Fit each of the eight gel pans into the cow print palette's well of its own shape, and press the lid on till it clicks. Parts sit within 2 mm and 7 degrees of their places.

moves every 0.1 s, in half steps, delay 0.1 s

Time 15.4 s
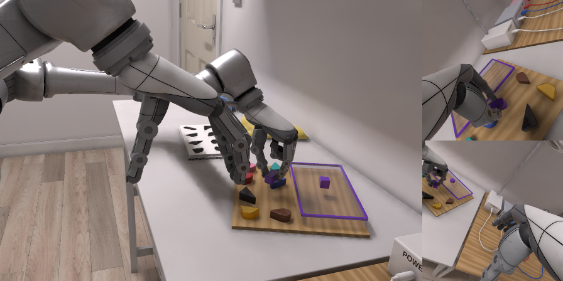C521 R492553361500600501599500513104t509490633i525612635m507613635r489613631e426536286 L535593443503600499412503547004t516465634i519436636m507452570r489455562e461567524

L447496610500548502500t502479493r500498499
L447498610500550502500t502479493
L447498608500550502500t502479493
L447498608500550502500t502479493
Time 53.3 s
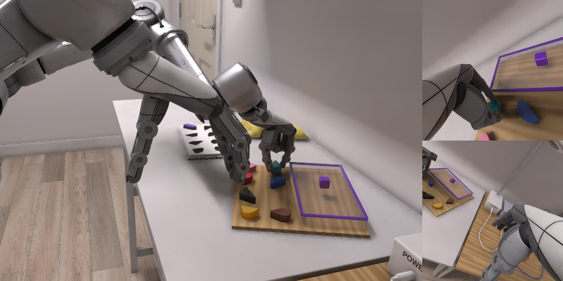C521 R492553361500600501599500512104t509490633i525612635m507613635r489613631e426537286 L543599467503600502413504451010t516468634i517432635m507453575r489456567e460526519

L481462514500506500500t501482495i503519494m500500497r500499497
L459464533500516500500t501481494m500500497r500499497
L435474553500526500500t501481494m500500497r500499497
L420482570500534500500t502481494m500499497
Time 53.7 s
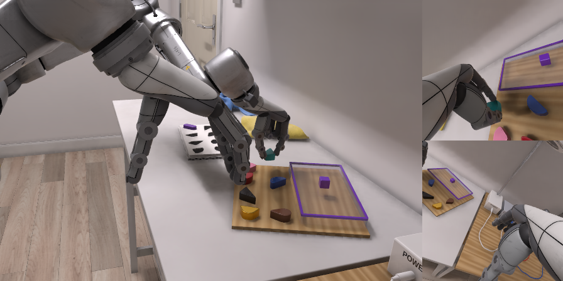C521 R492553361500600501599500513104t509490633i525612635m507613635r489613631e426537286 L537592471504600502410504458010t515468634i517432635m507453571r489456563e456521524

L409492579500538502500t502481494r500499498e416490615
L405498582498542502500t502481494m500499498e404496614
L405502582498542502500t502481494r500498499e395502610
L405502582500542502500t502481494
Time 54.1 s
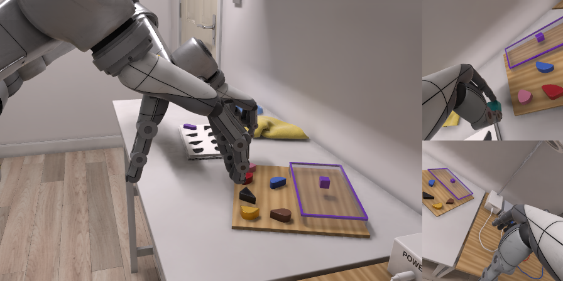C521 R492553361500600501599500513104t509490633i525612635m507613635r489613631e426537286 L520591487504600501401505484010t515468634i517432635m507452568r489454561e439519548

L405502580500540502500t502481494
L407500577500540502500t502481494
L418504569498536502500t502481494
L431508559498530502500t502481494
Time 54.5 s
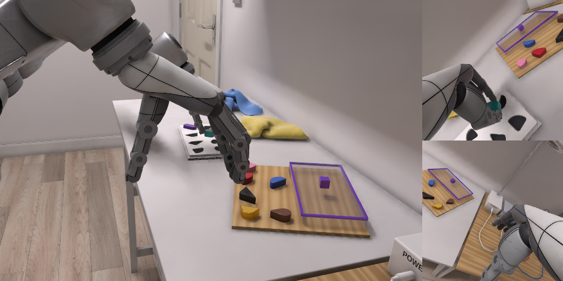C521 R492553361500600501599500513104t509490633i525612635m507613635r489613631e426537286 L501591503505600500401505513010t515468634i517432635m507452567r489453560e415520568

L450512542500522502500t502481494
L470516522500512502500t502481494
L487518509500506502500t502481494
L494520501t502481494
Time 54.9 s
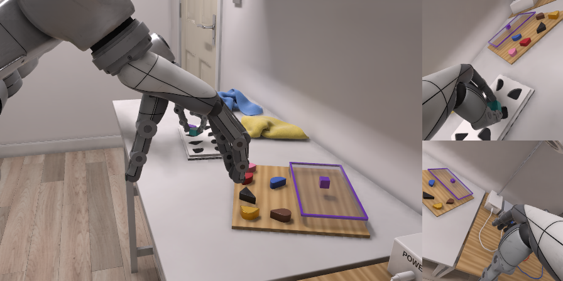C521 R492553361500600501599500512104t509490633i525612635m507613635r489613631e426537286 L492594510504600499403504526010t515468634i517432635m507452567r489453560e400523575

L496514500500500502500t502481494
L496506500t502481494
Lt502481494
L498500500t502481494
Lt502481494
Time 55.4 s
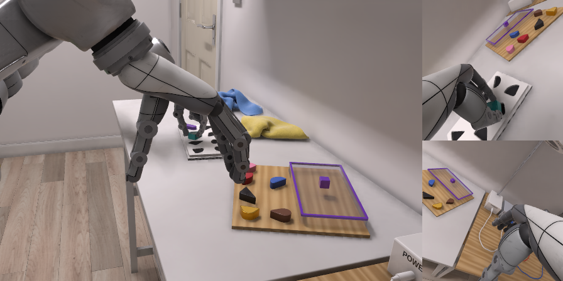C521 R492553361500600501599500513104t509490633i525612635m507613635r489613631e426537286 L492597510503600499403503526010t515468634i517432635m507452567r489453560e400524575

L500502500t502481494
L500510498t502481494
L500516498t502481494e512502497
L500516498500498498500t502481494
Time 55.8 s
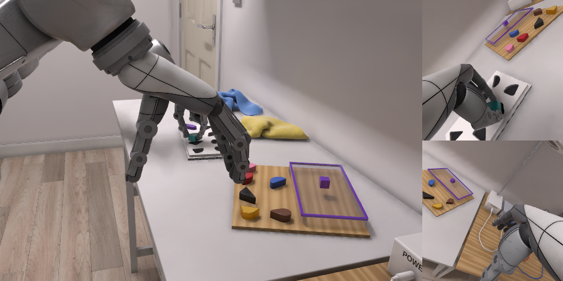C521 R492553361500600501599500512104t509490633i525612635m507613635r489613631e426537286 L492598510503600499403503526010t515468634i517432635m507452567r489453560e401524575

L500512498t502481494
L498512500t502481494
L498508502t502481494
Lt502481494
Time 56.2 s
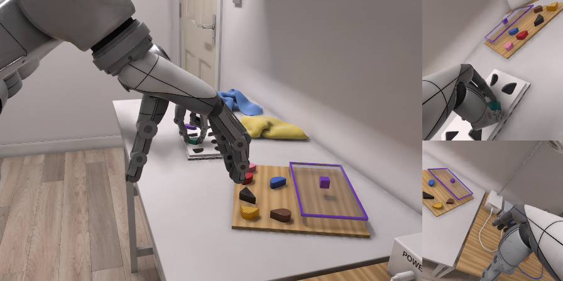C521 R492553361500600501599500512104t509490633i525612635m507613635r489613631e426537286 L492601510504600499403504525010t516468634i517432635m507452567r489453560e402525575

Lt502482494
Lt502482494
Lt502482494
L498498500t502482495
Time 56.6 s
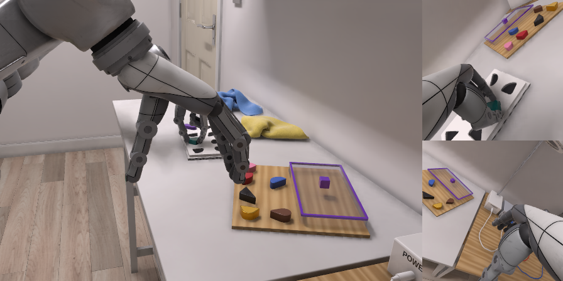C521 R492553361500600501599500512104t509490633i525612635m507613635r489613631e426537286 L492601510504600499403504525010t516468634i517432635m507452567r489453560e402525575

Lt502482495
Lt502482495
Lt502481494
Lt502483495i502517494
L500500502t501492498i501508498
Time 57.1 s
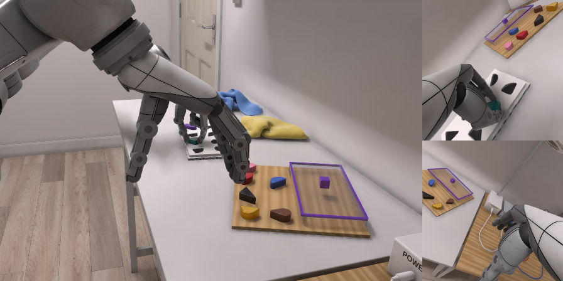C521 R492553361500600501599500512104t509490633i525612635m507613635r489613631e426537286 L492601510504600499403504525010t516468634i517432635m507452567r489453560e402525575

L500502502t500501500i501500500
Li501499500
Lt500501500
Lt500502500i499500500
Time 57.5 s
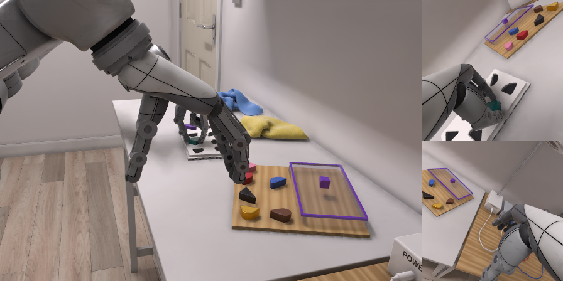C521 R492553361500600501599500512104t509490633i525612635m507613635r489613631e426537286 L492601510504600499403504525012t515469634i518430636m507452567r489453560e402525575

Lt500503500i500499500
Lt499507500i500495499m500501502r500501502
L498502500t499508501i500494500m500501506r500502505
Lt499508501i499495500m500502508r500501506
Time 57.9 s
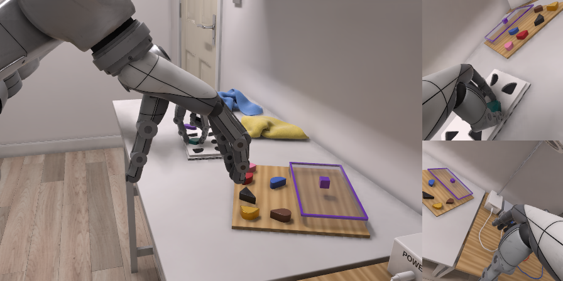C521 R492553361500600501599500512104t509490633i525612635m507613635r489613631e426537286 L492601510504600499403504525016t515472633i517427635m507452568r489454561e402525575

Lt499506501i499498500m500501508r500501506
L498502502t499505501i499500500m499500507r500501505
Lt500501500r500502504
Lt500498500r500501503
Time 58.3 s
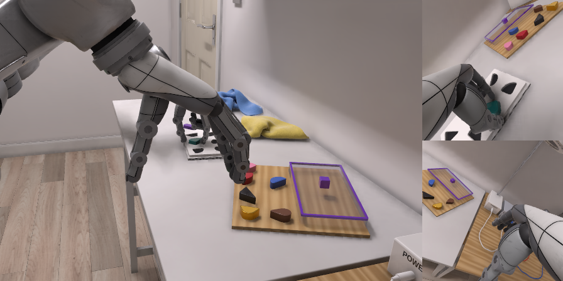C521 R492553361500600501599500512104t509490633i525612635m507613635r489613631e426537286 L492601510504600499403504525024t514479634i516423635m507454578r489456569e402526575

Lt501490499i501506499m500499500
Lt501484497i501513497m500500497r500499497
L498498502t501482496i502517496r500500497
L500488502t501485497i501510498m500500497r500500497
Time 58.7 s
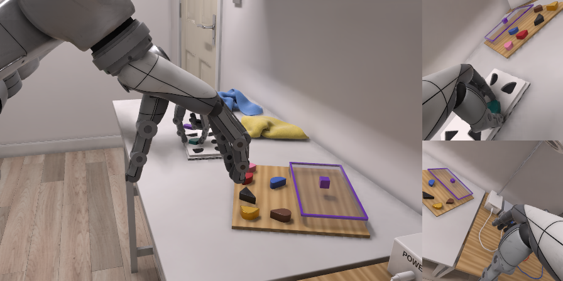C521 R492553361500600501599500512104t509490633i525612635m507613635r489613631e426537286 L492601510504600499403504525016t514474634i517430634m507453578r489456569e402526575

L502476500t500501500i499492501m500500502r500501503
L503466490500498500500i499489502
L508458475500496500500
L521460446500492500500i499497501m500500502
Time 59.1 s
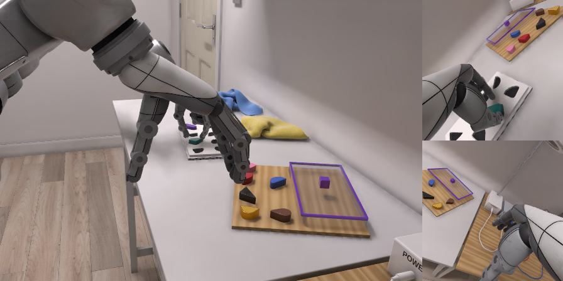C521 R492553361500600501599500512104t509490633i525612635m507613635r489613631e426537286 L493596509504600499403504524018t515473634i517424635m507453578r489457571e402524574

L533470418500486500500i500501500
L541484397500482500500e607482443
L543492387502480500500e619482425
L544494379502480498500e622486412
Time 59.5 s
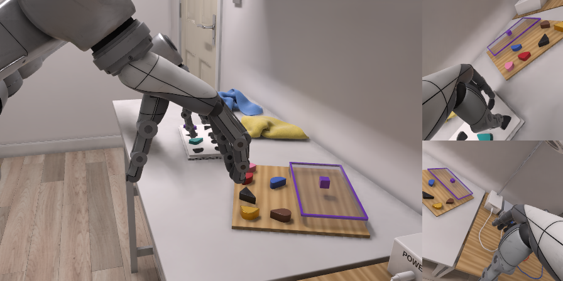C521 R492553361500600501599500512104t509490633i525612635m507613635r489613631e426537286 L500591491503600499401503514021t514475634i517423636m507454580r489457571e416520567

L546496377500478498500e617492401
L548498378500478498500e609492391
L548500380500480500500e600496384
L546498383500480498500e586498381
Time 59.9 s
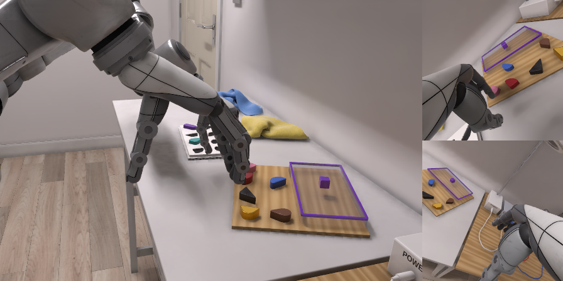C521 R492553361500600501599500512104t509490633i525612635m507613635r489613631e426537286 L510591466503600500400503498021t514475634i517423636m507454580r489457571e440518546

L543498391500480498500e574502382
L538498405498482498500e557504392
L533496420498486498500
L523502444500490498500
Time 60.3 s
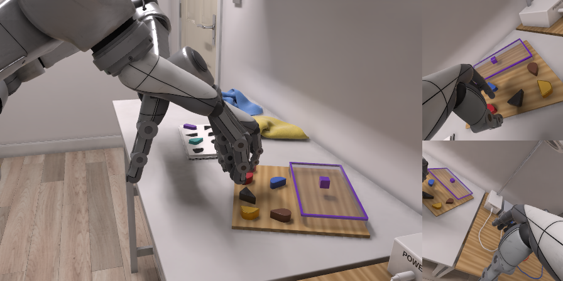C521 R492553361500600501599500512104t509490633i525612635m507613635r489613631e426536286 L519591444503600500401503484021t514475634i517423636m507454580r489457571e455517522

L513506467500494498500
L505510484
L500514496
L498512500
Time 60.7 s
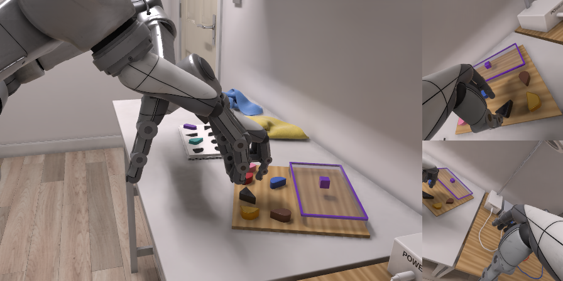C521 R492553361500600501599500512104t509490633i525612635m507613635r489613631e426537286 L522593437503600501402503481021t514475634i517423636m507454580r489457571e459518512

hold
hold
hold
L496510504
L496522504
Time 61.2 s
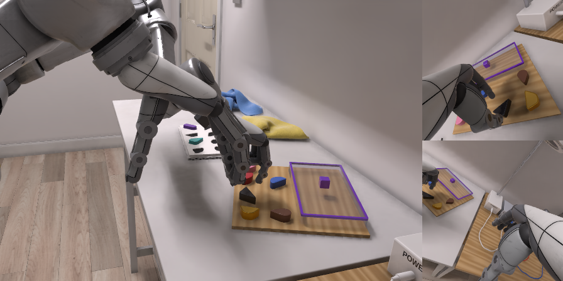C521 R492553361500600501599500512104t509490633i525612635m507613635r489613631e426537286 L522594437503600501402503481021t514475634i517423636m507454580r489457571e460520512

L496528502
L496524500
L496518502
L498512502e502506494
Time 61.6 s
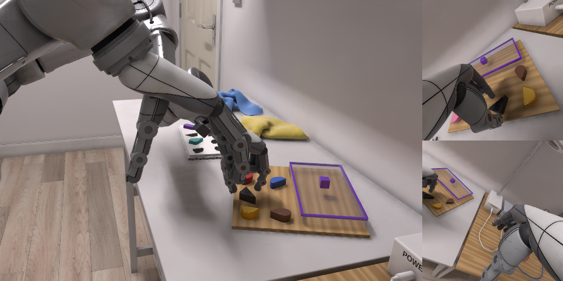C521 R492553361500600501599500512104t509490633i525612635m507613635r489613631e426537286 L521600437503600501402503481021t514475634i517423636m507454580r489457571e461523512

hold
hold
L498498502
hold
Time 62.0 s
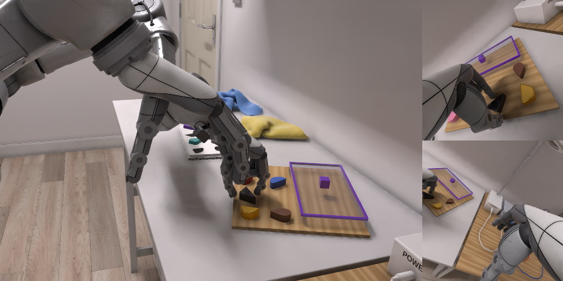C521 R492553361500600501599500512104t509490633i525612635m507613635r489613631e426537286 L521601437503600501402503481021t514475634i517423636m507454580r489457571e461523512

R498498502 Lt500499500i499502500
Lt501496500i500505500
Li500505500
Lt501496500i500506500
Lt501497501i500506500
Lt500497501i500506500
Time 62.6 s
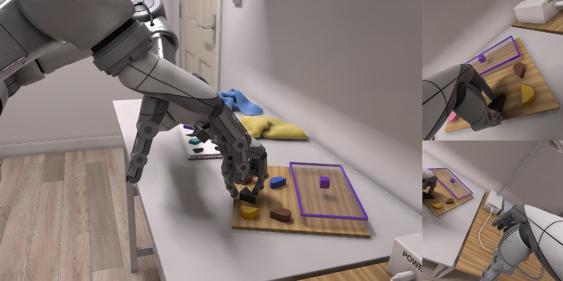C521 R492553361500600501599500512104t509490633i525612635m507613635r489613631e426537286 L521601437503600501402503481014t515471634i517428636m507454580r489457571e461523512

Lt501496500i501506500
Lt500498499i500503499
Lt501491497i501510497m500499499r500500499
Lt501484495i502517494m500500497r500500497
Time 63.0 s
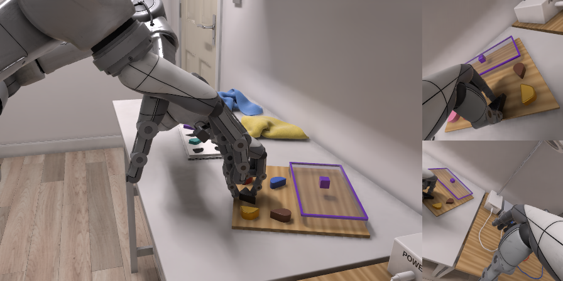C521 R492553361500600501599500512104t509490633i525612635m507613635r489613631e426537286 L521601437503600501402503481011t515470635i517432636m507453580r489457571e461523512

L498496502t502479494i503520493m500500496
L498488502t502480494r500500497
L496478502t502479494m500500497r500500497
L496466506t502480494m500500497r500500497
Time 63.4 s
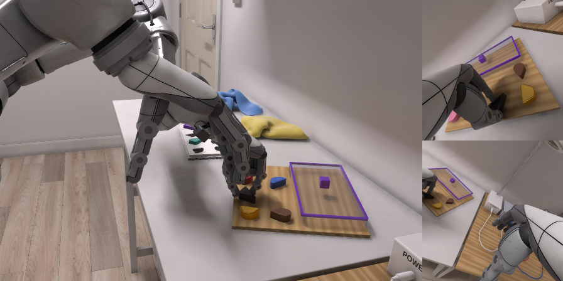C521 R492553361500600501599500512104t509490633i525612635m507613635r489613631e426537286 L521601437503600501402503481009t515468634i517433635m507453576r489457568e461523512

L497460512t502480494m500500497r500500497
L495462538500508500500t502480494m500500497r500499497
L489468565500516500500t501480494m500500497r500499497e468482570
L482480595500524500500t501480494m500500497r500499497e454490600
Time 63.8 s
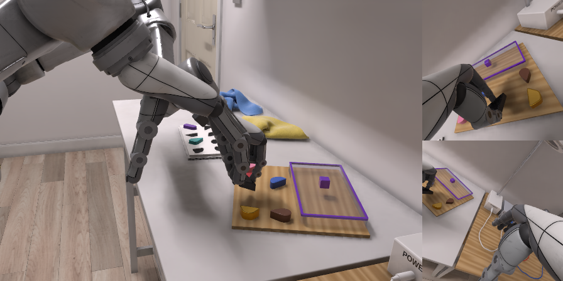C521 R492553361500600501599500512104t509490633i525612635m507613635r489613631e426537286 L521594440504600501402504483009t516468634i517433635m507453573r489457564e458519516

L477492612500528500500t501480494m500500497r500499498e440500617
L474500622500532502500t501480494m500499497e430510623
L474500624500532502500t501480494r500498499e418512618
L473500626500532500500t501480494m500499498e411510607
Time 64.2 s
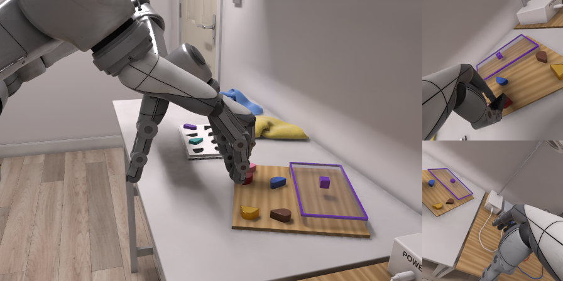C521 R492553361500600501599500513104t509490633i525612635m507613635r489613631e426537286 L517591462504600500400504502009t516468634i517433635m507453569r489455561e447518539

L475500628498532500500t501480494e406508597
L475498630498532502500t501480494
L477500631500532502500t501480494
L477500629500532500500t501480494
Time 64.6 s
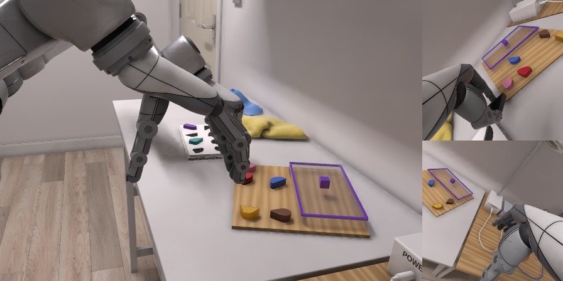C521 R492552361500600501599500513104t509490633i525612635m507613635r489613631e426537286 L512592488504600499403504526009t516468634i517433635m507452567r489454561e427520560

L477498627500532500500t501480494
L476496626500530500500t501480494
L475496626502530500500t501480494
L476498622502530502500t501480494e454508520
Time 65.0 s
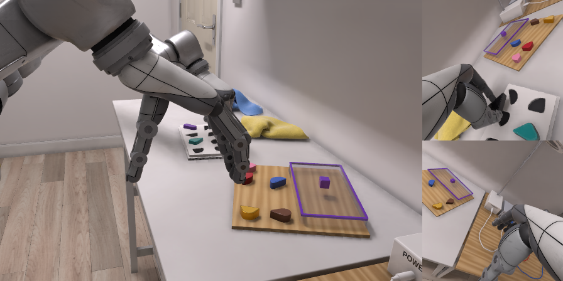C521 R492553361500600501599500513104t509490633i525612635m507613635r489613631e426537286 L508592514504600498412504547009t516468634i517433635m507452567r489454561e409520571

L476500614502530502500t501480494e469514515
L480502595500528500500t501480494e483518513
L482506575502522502500t501480494e493518507
L488510547502514502500t501480494e504512504
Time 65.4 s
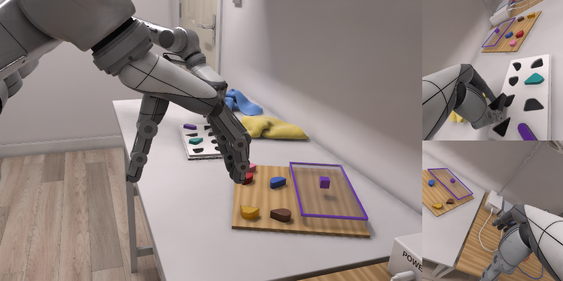C521 R492553361500600501599500513104t509490633i525612635m507613635r489613631e426537286 L504592538504600497423505564009t516468634i517433635m507452567r489454561e400523575

L492516523t501480494
L495518508t501480494
L496520502t501480494
Lt501480494
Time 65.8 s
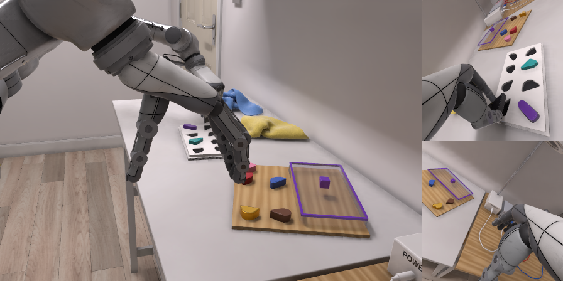C521 R492553361500600501599500513104t509490633i525612635m507613635r489613631e426536286 L502595545503600497427504568009t516468634i517433635m507452567r489454561e399525576

Lt501480494
Lt501480494
L498498500500502500500t501480494
Lt501480494
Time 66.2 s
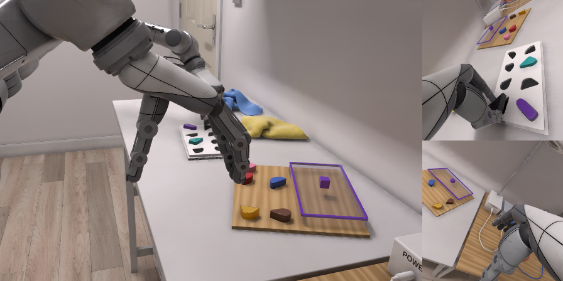C521 R492553361500600501599500512104t509490633i525612635m507613635r489613631e426536286 L502597545503600498427504568009t516468634i517433635m507452567r489454561e399526576

Lt501480494
L498498498t501480494
Lt501480494
L500502498t501480494
L500510498502504500500t501480494
L500514498502506500500t501480494
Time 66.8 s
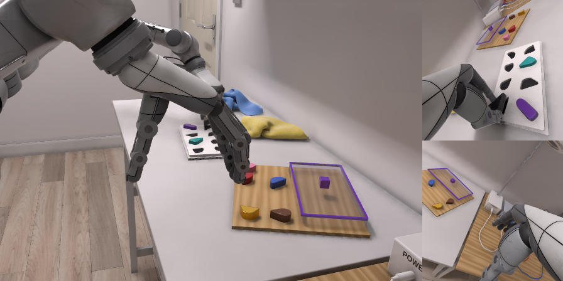C521 R492553361500600501599500512104t509490633i525612635m507613635r489613631e426536286 L502597545503600497428504569009t516468634i517433635m507452567r489454561e400526576

L500514498t501480494
L500512498500502500500t501480494
L498510498t501480494
L498508500t501480494
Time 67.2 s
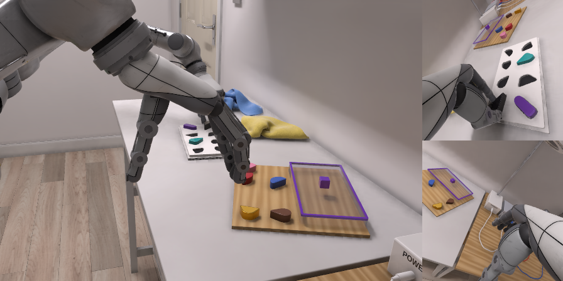C521 R492553361500600501599500512104t509490633i525612635m507613635r489613631e426536286 L502600545503600498430503571009t516468634i517433635m507452567r489454561e402527576

L496506500t501481494
Lt501481494
Lt501481494i504520493
Lt501481494
